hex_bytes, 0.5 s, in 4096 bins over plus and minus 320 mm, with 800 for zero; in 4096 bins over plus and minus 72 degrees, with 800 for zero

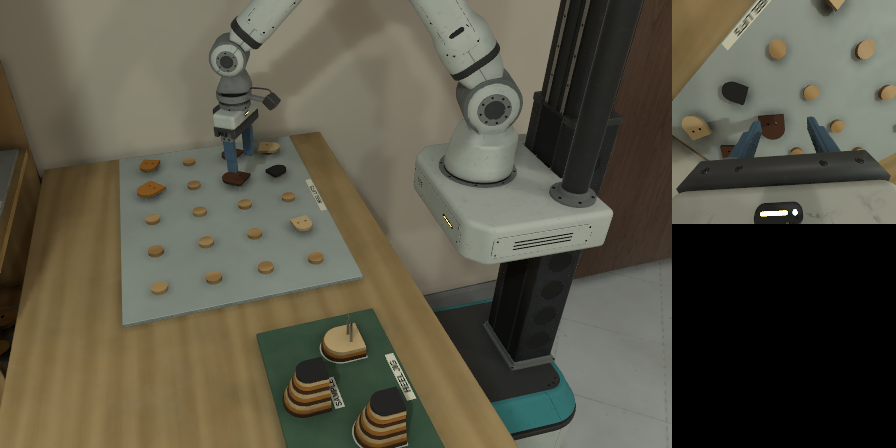R -204 619 1112, 0 100 -1, -32 -1 -95, 65. Base. Camera 709, 0 58 81, 100 0 0

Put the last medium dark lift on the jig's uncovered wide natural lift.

77D7788C47F37F981367A800800800
